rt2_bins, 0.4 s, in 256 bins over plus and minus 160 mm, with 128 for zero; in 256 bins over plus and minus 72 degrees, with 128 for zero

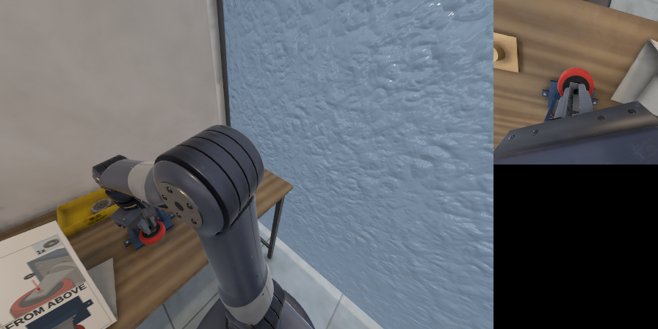R 432 96 108, 0 1 -100, -46 89 0, 15. Base. Camera 1 92 585, 55 -57 -61, -72 -70 0

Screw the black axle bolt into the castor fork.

0 128 128 128 128 128 207 221 128 128 128
